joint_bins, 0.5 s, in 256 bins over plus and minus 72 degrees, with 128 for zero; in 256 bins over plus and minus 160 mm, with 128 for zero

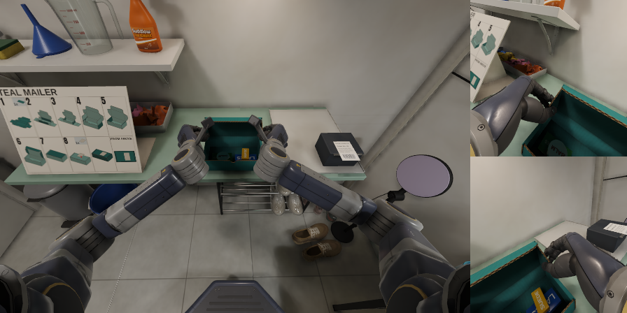R joints 32 52 -82 103 -10 -84 128, 597 -96 123, 70 36 -62, 56 -81 16, 2, tips 16 39 125, 24 59 126, 6 53 126, -10 43 56, -22 42 51. L joints 35 45 -78 104 -14 -78 121, 598 109 121, 70 -38 -61, -58 -79 -17, 1, tips 17 -36 125, 25 -56 127, 6 -49 123, -10 -43 56, -22 -42 51. Torso joints 451. Base. Head 0 49. Camera 109 0 559, 66 0 -75, 0 -100 0

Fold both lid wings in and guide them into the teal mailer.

147 118 108 131 102 146 139 0 128 127 128 128 127 128 128 129 129 128 128 128 128 128 128 148 117 109 131 105 149 136 0 131 127 128 128 128 128 128 128 128 128 128 128 128 128 128 128 128 128 128 128 128
